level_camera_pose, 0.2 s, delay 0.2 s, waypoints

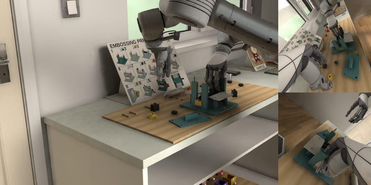R 324 436 1500, 0 100 0, -68 0 -73, 17, tips 16 34 133, 25 68 135, 7 67 136, -11 63 131. L 77 325 1273, 0 100 0, -27 0 -96, 62, tips 12 -12 134, 25 -90 136, 7 -90 135, -12 -90 131. Base. Camera 1281, -1 29 96, 100 3 0
R581609625500600500432500427017t500500500i500500500m500500500r500500500 L519581568500600500473500404062t500500500i500500500m500500500r500500500 B500500500

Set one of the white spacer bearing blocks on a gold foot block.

R581609625501600501432501427029t499495500i500507500m500509500r500510500 L519581568500600500474500403062
